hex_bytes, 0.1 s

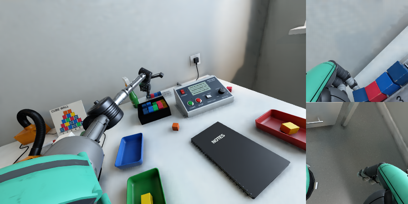R 240 600 -339, -24 94 -23, 67 33 66, 96, tips 15 -12 123, 21 106 124, 4 106 125, -13 107 122, -28 104 102. L -135 334 725, -21 98 3, 18 7 -98, 10, tips 15 -29 124, 15 -63 125, 7 -45 63, -10 -42 56, -22 -42 51. Base. Head 48 15. Camera 1117, -14 48 87, 96 28 0

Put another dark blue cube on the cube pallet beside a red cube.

800800800800800800000800800800800800800800800800800800800800800800800800800800800800FFF800800800800800800800800800800800800800800800800800800800800
